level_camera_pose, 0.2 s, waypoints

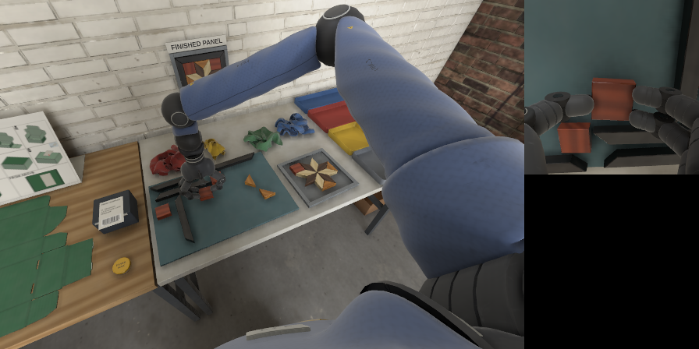R -219 676 514, 0 100 0, -94 0 -33, 41, tips 0 -31 159, 15 32 160, -15 32 160. Camera 1528, 0 74 67, 100 0 0
R445669379500600500406500467041t500500500i500500500m500500500

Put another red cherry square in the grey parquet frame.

R446668379500600500406500467026t500512494i500490496m500490496
